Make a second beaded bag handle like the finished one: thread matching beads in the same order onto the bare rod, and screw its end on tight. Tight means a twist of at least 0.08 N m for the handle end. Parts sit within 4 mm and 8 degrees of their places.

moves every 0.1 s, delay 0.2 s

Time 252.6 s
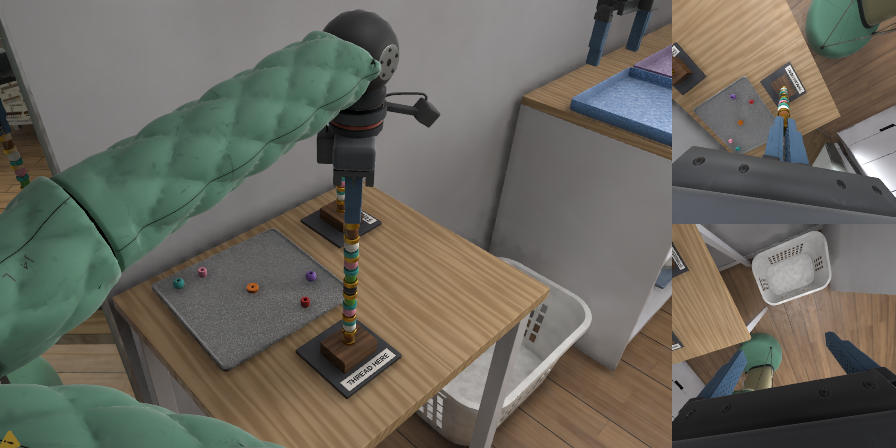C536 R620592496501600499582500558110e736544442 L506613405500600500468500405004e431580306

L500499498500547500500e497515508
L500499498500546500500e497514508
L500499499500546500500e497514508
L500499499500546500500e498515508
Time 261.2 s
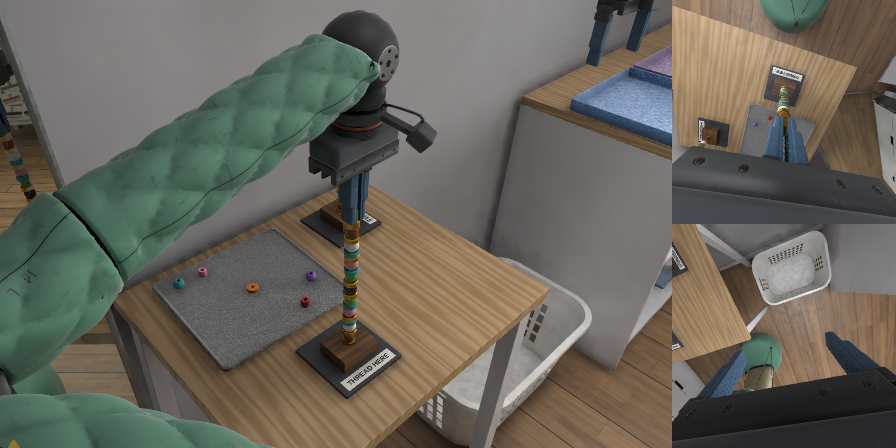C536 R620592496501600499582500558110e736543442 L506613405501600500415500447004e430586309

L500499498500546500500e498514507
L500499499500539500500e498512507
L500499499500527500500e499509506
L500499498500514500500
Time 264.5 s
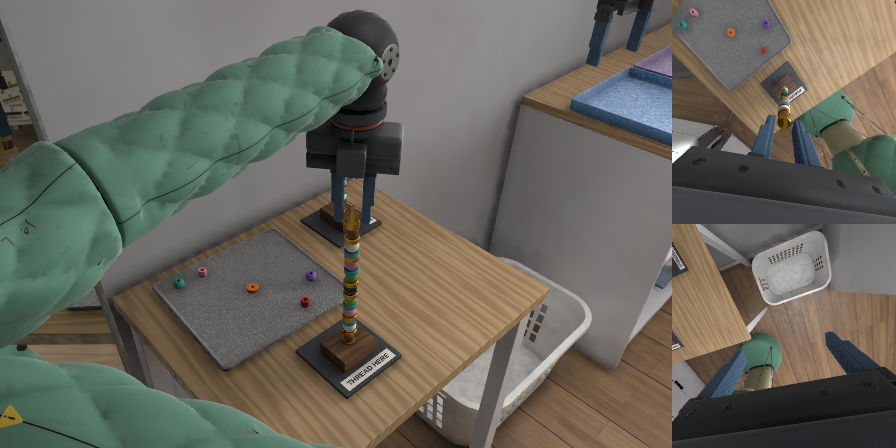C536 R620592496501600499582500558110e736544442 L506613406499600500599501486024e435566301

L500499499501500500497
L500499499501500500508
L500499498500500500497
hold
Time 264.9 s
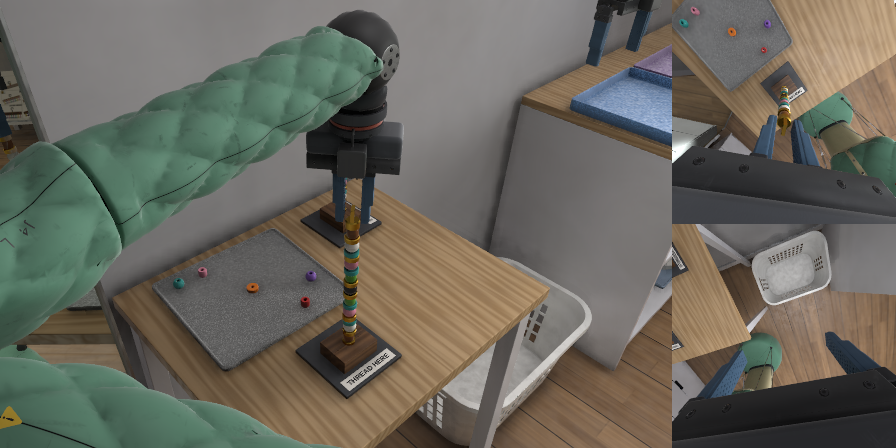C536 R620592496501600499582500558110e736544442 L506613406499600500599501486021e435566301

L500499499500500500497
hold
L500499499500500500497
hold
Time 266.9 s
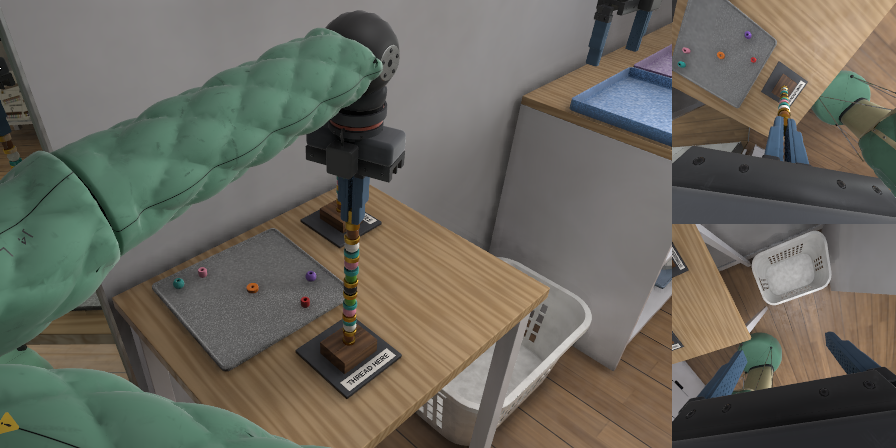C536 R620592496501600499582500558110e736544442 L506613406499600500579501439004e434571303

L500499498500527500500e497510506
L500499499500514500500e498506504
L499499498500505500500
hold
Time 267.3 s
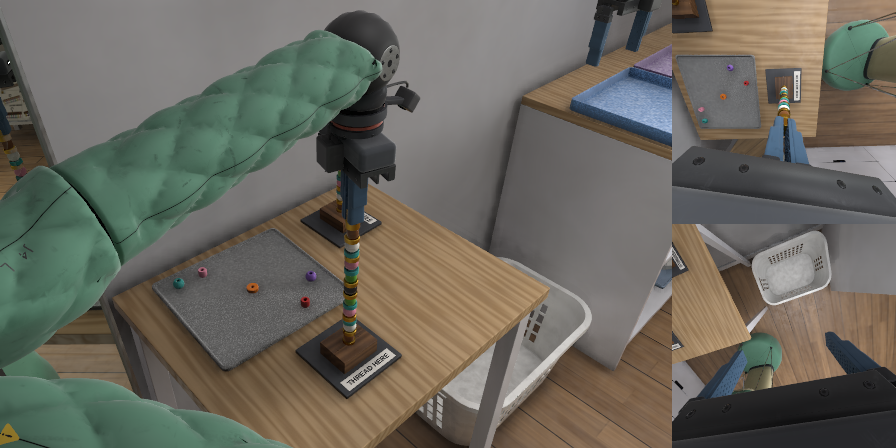C536 R620592496501600499582500558110e736544442 L506613405500600501539501408004e432575304

L500499499
hold
hold
hold
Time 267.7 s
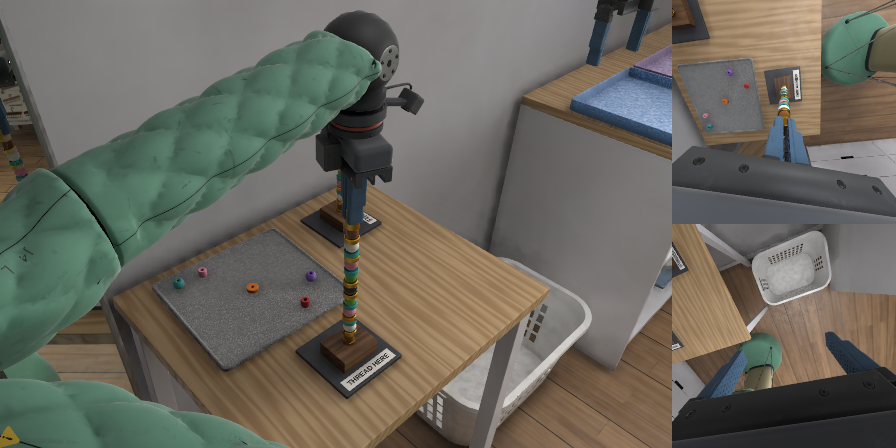C536 R620592496500600499582500558110e736544442 L506613405500600500537501407004e433575304

L500499498500508500500
L500499498500518500500
L500499498500531499500e497510506
L500499499500542499500e497512507
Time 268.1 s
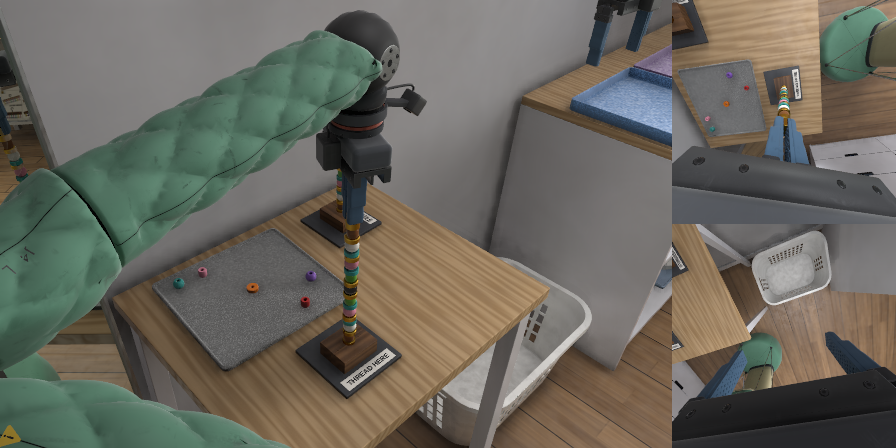C536 R620592496501600499582500558110e736544442 L506613405500600500525500403004e432576305

L500499499501547500500e497514508
L500499498501545500500e497515508
L500499498500539500500e497513508
L500499499500528500500e498510507
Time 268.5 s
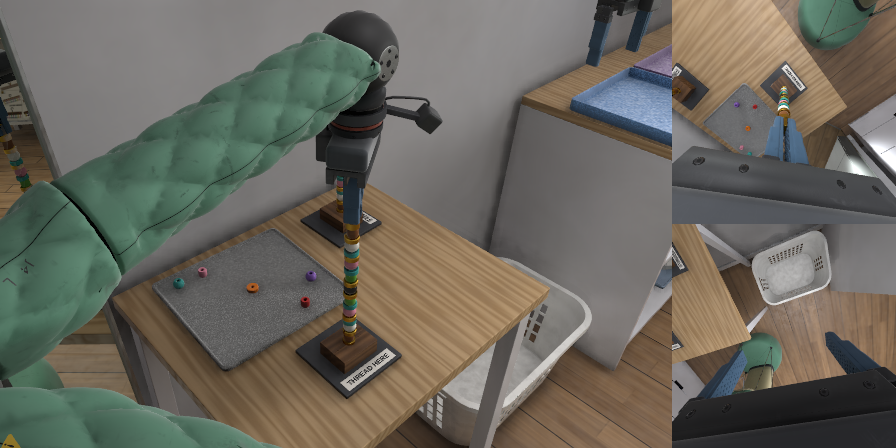C536 R620592496501600499582500558110e736543442 L506613405500600501461501408004e431581306

L500499499500514500500
L500499498500505500500
hold
hold
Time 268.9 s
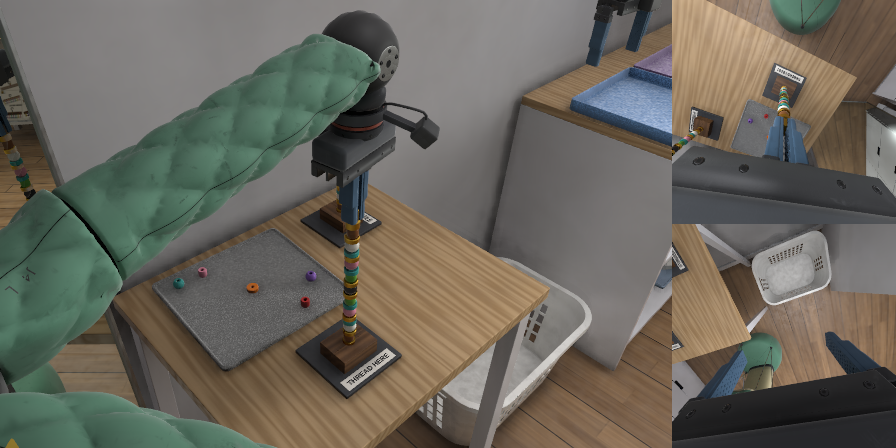C536 R620592496501600499582500558110e736543442 L506613405501600500438500421004e430583308

L500499499500507500500
L500499499500517500500
L500499499500531500500e499510506
L500499498500542500500e498512507
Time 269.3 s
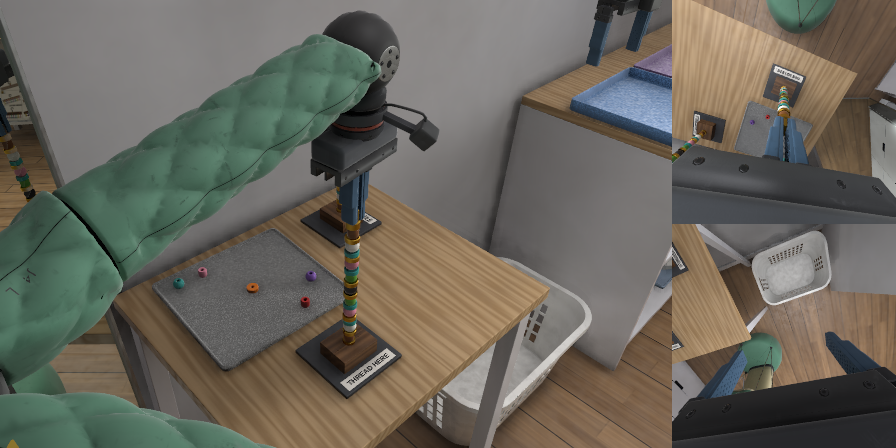C536 R620592496501600499582500558110e736543442 L506613405500600500429500429004e430584308

L500499498500547500500e498514508
L500499498500547500500e498514508
L500499498500539500500e498513508
L500499499500527500500e499510506
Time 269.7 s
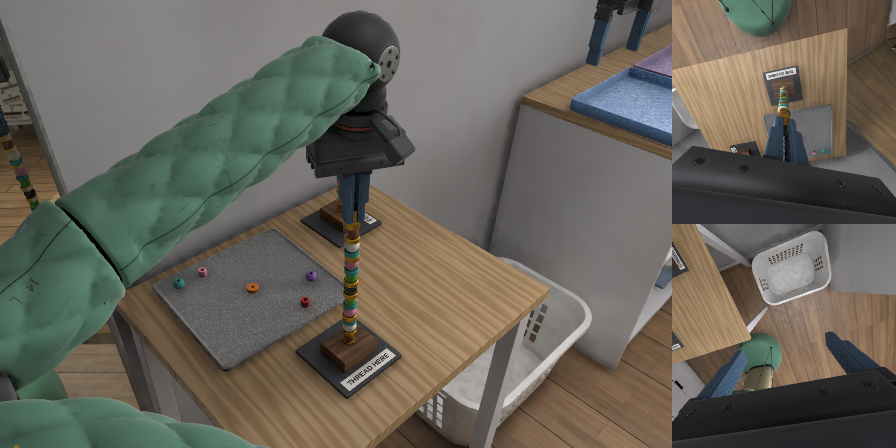C536 R620592496501600499582500558110e736544442 L506613404500600500401500488004e429589310

L500499499500514500500e500506505
hold
hold
hold
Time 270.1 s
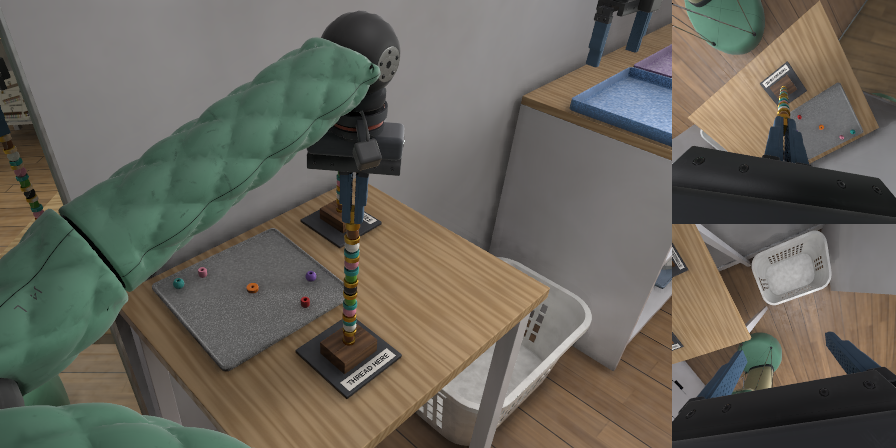C536 R620592496500600499582500558110e736544442 L506613405500600500401500514004e429591311

L500499498500500500521
hold
hold
hold
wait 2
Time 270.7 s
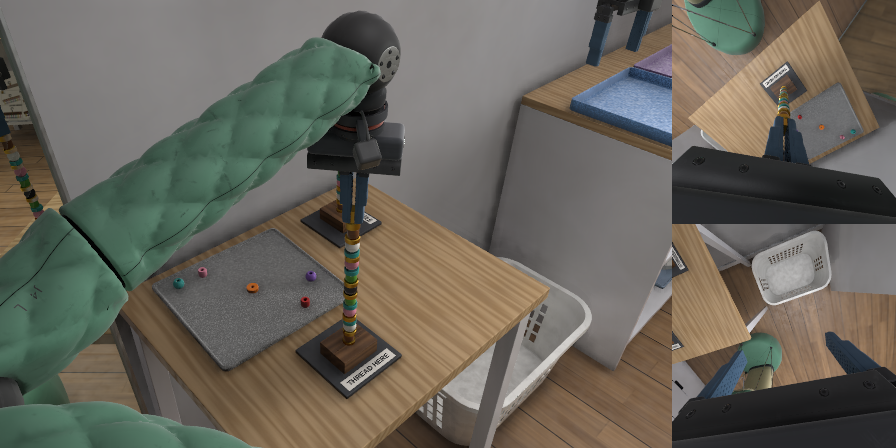C536 R620592496501600499582500558110e736544442 L506613404500600499401500514015e429591311

L500498499500499500500
L500498499500492500500
L499499498500483500500
L499499498500467500500e501494497
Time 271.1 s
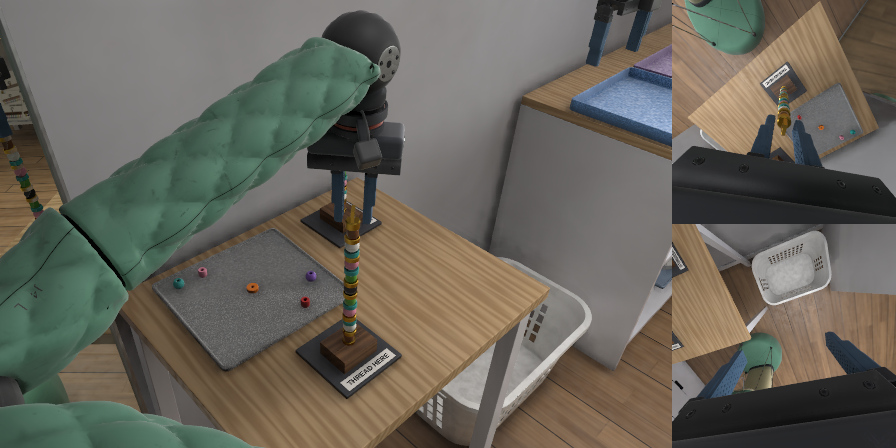C536 R620592496501600499582500558110e736544442 L506613404500600499400500505025e429591311

L500499498500454500500e502489496
L500498498501448500500e502487496
L500498499501446500500e502487496
L500499499500446500500e503488497
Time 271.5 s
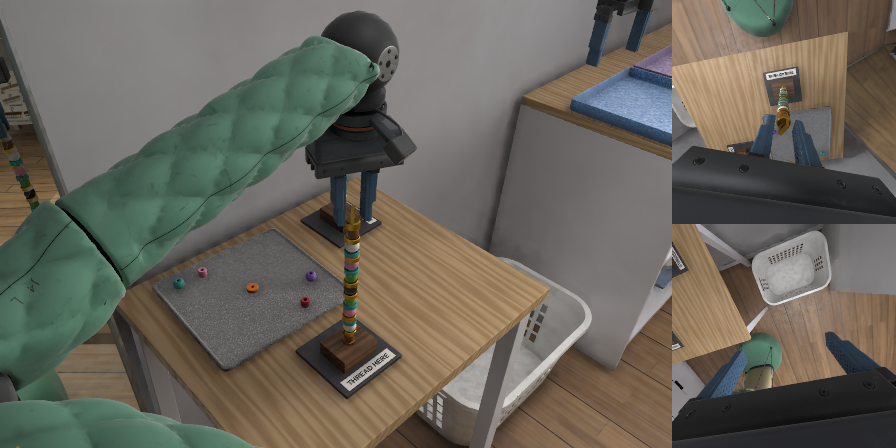C536 R620592496501600499582500558110e736544442 L506613404501600500419501441025e430586309

L500500499500446500500e503489498
L500498499500447500500e503488497
L500498498500447500500e503487497
L500499498500446500500e503488497
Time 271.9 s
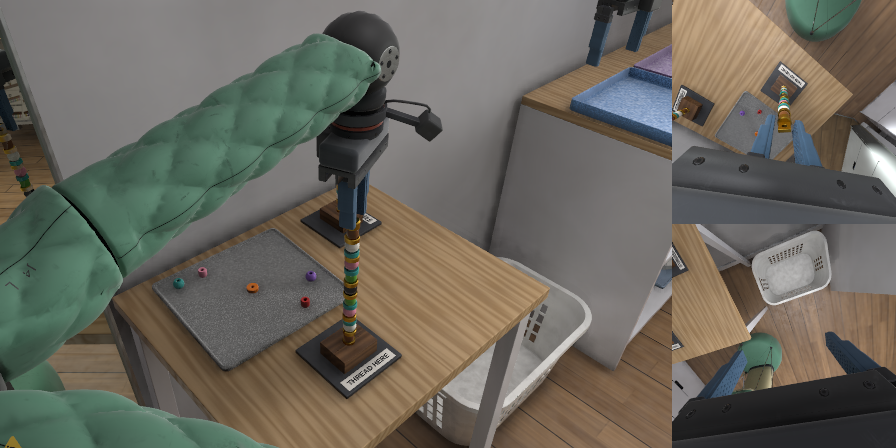C536 R620592496501600499582500558110e736544442 L506613405500600500477500403025e431580306

L499498498500447500500e503487497
L499499498500447500500e504488497
L500499499500445500500e504487498
L500499499500447500500e505487498
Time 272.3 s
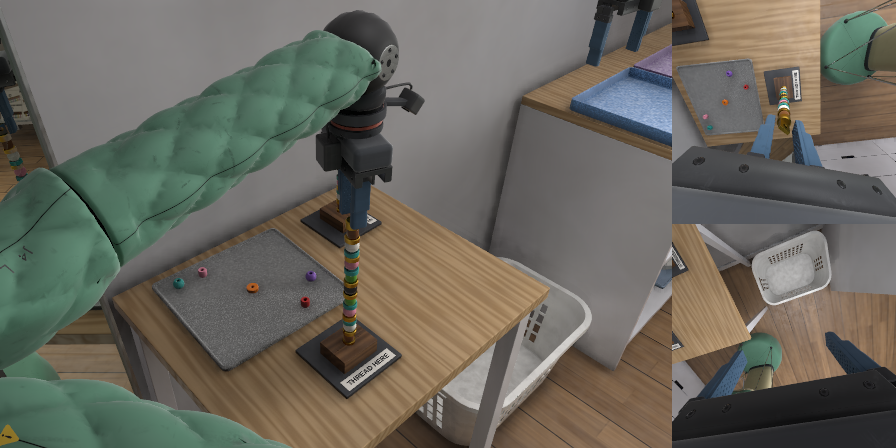C536 R620592496501600499582500558110e736543442 L506613405500600500564500423025e433573303

L500498499500449501500e505487498
L500499498500459501500e504490499
L500498498501473500500e502494500
L500498498501487500500
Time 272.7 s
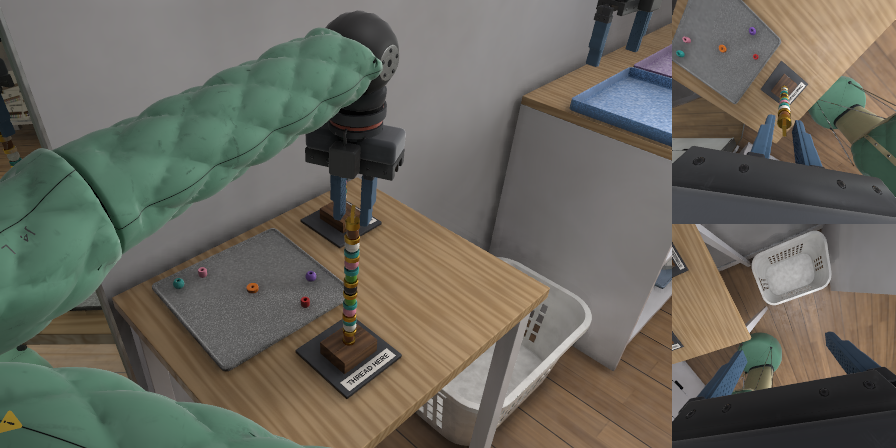C536 R620592496500600499582500558110e736544442 L506613406499600500597501475025e435567301

hold
hold
L500499499
L500499499500500500497
L500499499500500500496
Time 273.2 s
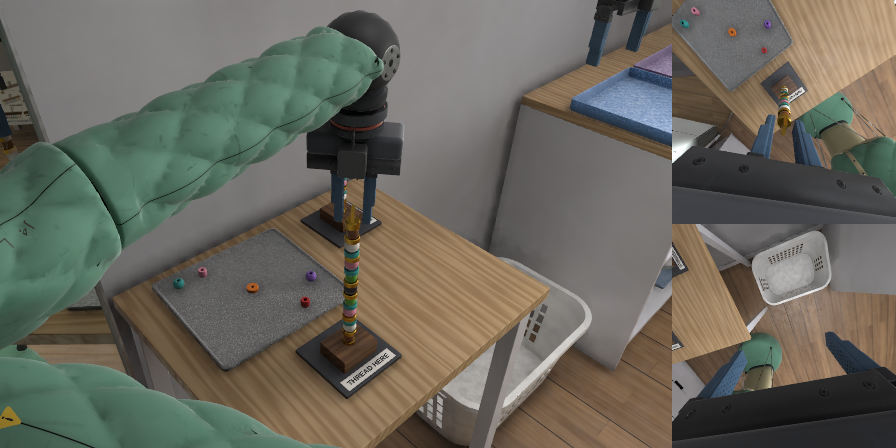C536 R620592496501600499582500558110e736544442 L506613406499600500599501486025e435566301

L500499498500500500508
L500499498500500500497
hold
hold
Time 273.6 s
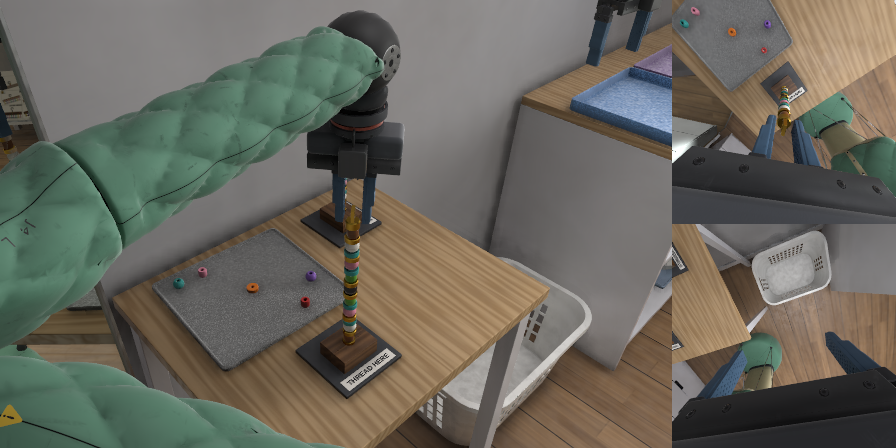C536 R620592496501600499582500558110e736544442 L506613406499600500599501486022e435566301

L500499499500500500497
hold
L499499498500500499497
hold
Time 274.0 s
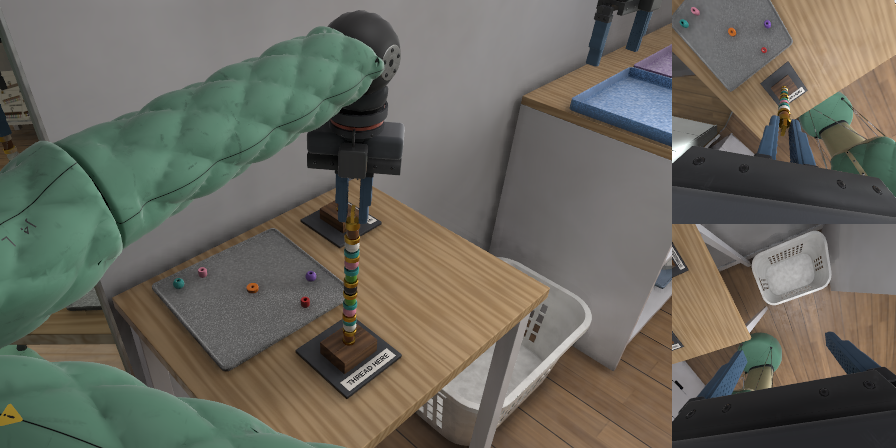C536 R620592496501600499582500558110e736544442 L506613406499600500599501486015e435566301

L500499498500500500497
hold
L500498499500500500497
hold
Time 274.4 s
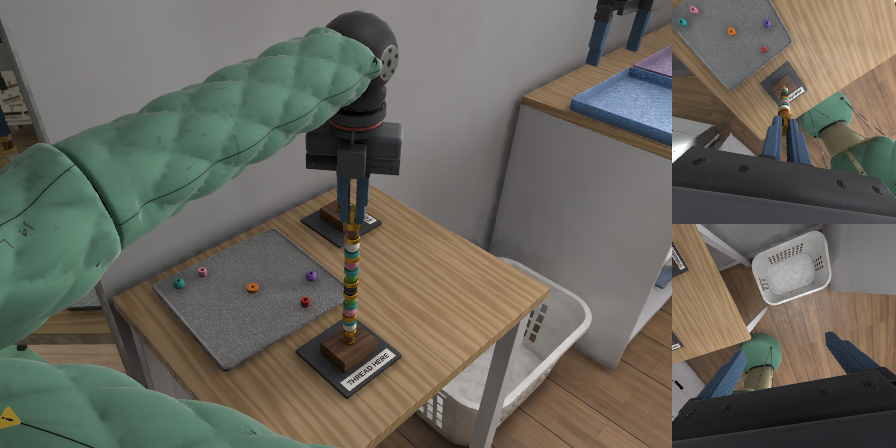C536 R620592496501600499582500558110e736544442 L506613406499600500599501486004e435566301

hold
hold
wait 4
L500498498501508500500
L500498498501518500500
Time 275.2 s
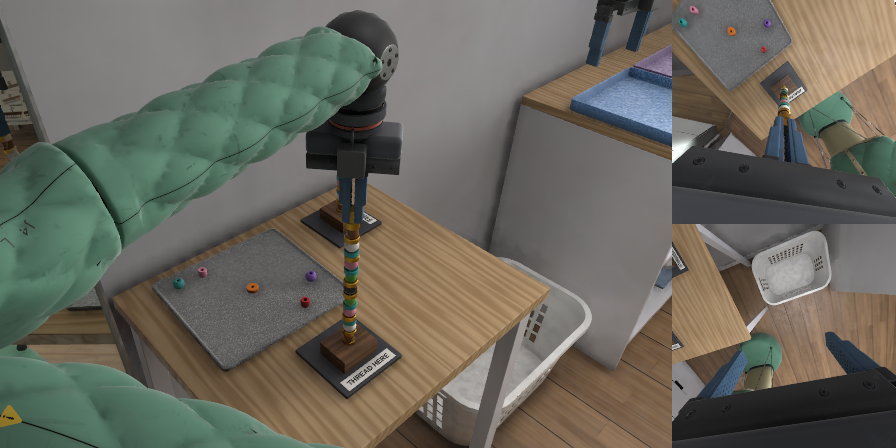C536 R620592496501600499582500558110e736544442 L506613406499600500599501485004e435566301

L500498499500531500500e497509507
L500498499500542500500e496511508
L500498499500547500500e495515508
L500499499500546500500e495515508
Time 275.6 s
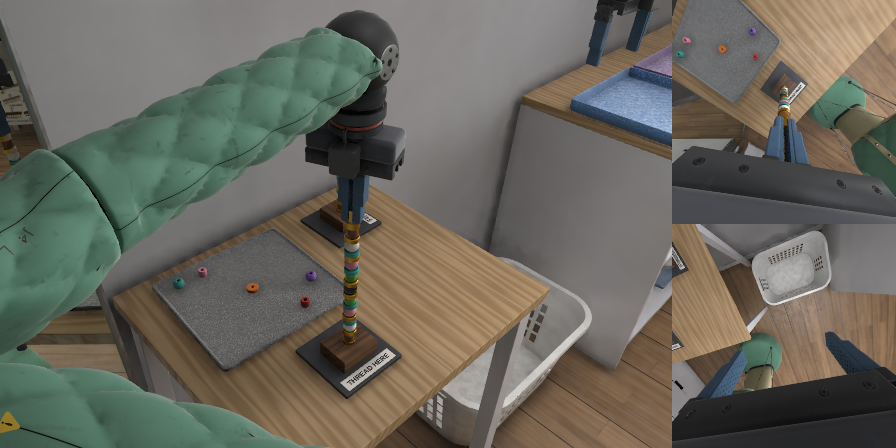C536 R620592496501600499582500558110e736543442 L506613406500600500584500445004e434570302

L500499498500538500500e496513507
L500498498500527500500e497509506
L500498498500515500500
hold
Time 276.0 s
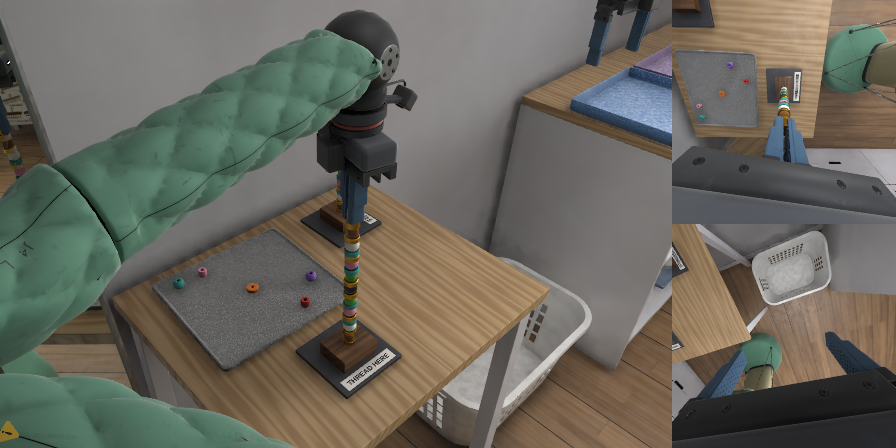C536 R620592496501600499582500558110e736543442 L506613405500600500539500408004e432575304

hold
L500498499500507500500
L500498499500517500500
L500498498500531499500e498510505
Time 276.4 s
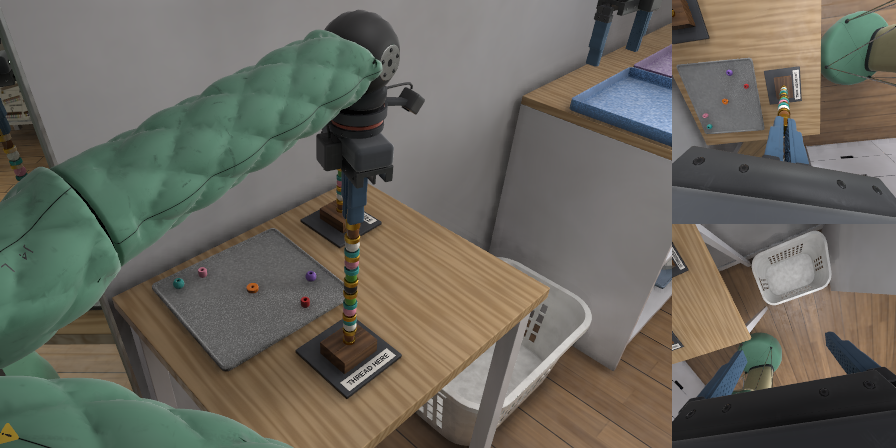C536 R620592496500600499582500558110e736543442 L506613405500600500533500406004e432575305

L500498498500543499500e497513506
L500498498501547500500e496515508
L500498499501548500500e496515509
L500498498500538500500e498512507
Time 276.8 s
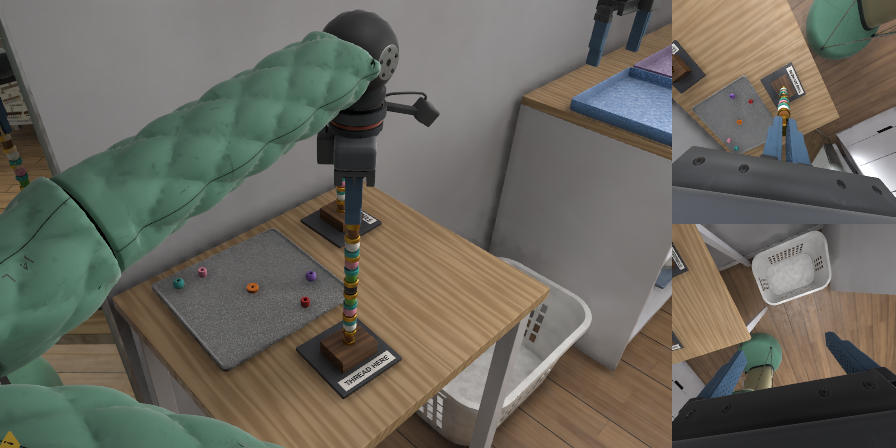C536 R620592496501600499582500558110e736543442 L506613405500600501477501403007e431580306

L500499498500528500500e499510506
L500499499500516500500
hold
hold
